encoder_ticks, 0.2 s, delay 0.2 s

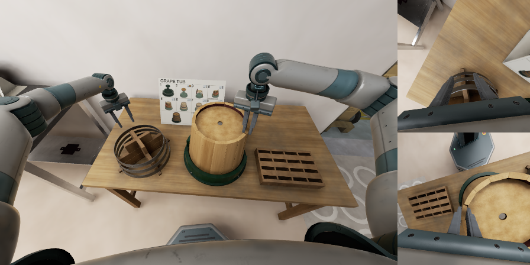R joints 81 47 -81 120 87 -101 -75, 505 -239 306, -6 -8 -100, 52 85 -10, 14. L joints 78 34 -97 54 -87 75 53, 742 365 144, -4 -3 -100, 55 -84 0, 60. Torso joints 788. Base. Head -5 52. Camera 132 -6 786, 61 -5 -79, -8 -100 0
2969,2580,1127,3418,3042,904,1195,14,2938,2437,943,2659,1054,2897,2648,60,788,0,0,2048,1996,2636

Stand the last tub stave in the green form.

2968,2575,1124,3416,3040,902,1197,0,2938,2437,943,2659,1054,2897,2647,60,788,0,0,2048,1996,2635
